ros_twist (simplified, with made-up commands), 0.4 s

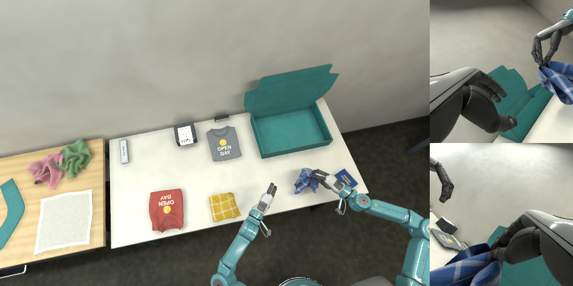R 713 -64 178, 65 48 -59, 48 35 81, 0, tips 14 39 125, 22 49 125, 4 50 126. L 679 150 162, 58 -50 -65, -49 42 -76, 40, tips 15 -19 125, 21 -74 126, 4 -74 125. Base. Camera 430 408 1344, 43 -3 -90, -18 -98 -5

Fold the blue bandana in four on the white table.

right_twist: {linear: {x: -0.014, y: -0.029, z: 0.152}, angular: {x: -0.07, y: 0.09, z: 0.00}}
right_gripper: {position: 0.000}
right_thumb: {thumb_x: 0.000, thumb_y: 0.000, thumb_z: 0.000}
right_index: {index_x: 0.000, index_y: 0.000, index_z: 0.000}
right_middle: {middle_x: 0.000, middle_y: 0.000, middle_z: 0.000}
left_twist: {linear: {x: 0.000, y: 0.000, z: 0.000}, angular: {x: 0.00, y: 0.00, z: 0.00}}
left_gripper: {position: 0.040}
left_thumb: {thumb_x: 0.000, thumb_y: 0.000, thumb_z: 0.000}
left_index: {index_x: 0.000, index_y: 0.000, index_z: 0.000}
left_middle: {middle_x: 0.000, middle_y: 0.000, middle_z: 0.000}
cmd_vel: {linear: {x: 0.000, y: 0.000}, angular: {z: 0.000}}
